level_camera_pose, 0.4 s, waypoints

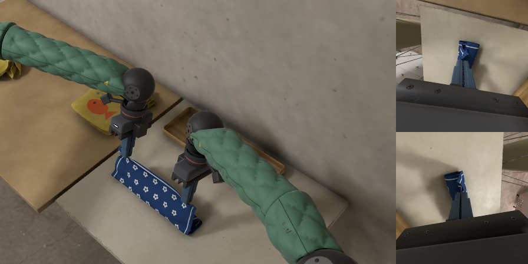R -40 1054 719, -22 94 -24, -63 -33 -70, 2. L -206 1056 870, -22 94 -25, 63 33 70, 2. Camera 1156, -1 75 67, 100 1 0
R490764430478594476437467430002 L449764468478594475563533570002

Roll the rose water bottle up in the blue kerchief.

R496778436467587464442451435000 L455778475467587463558549565006
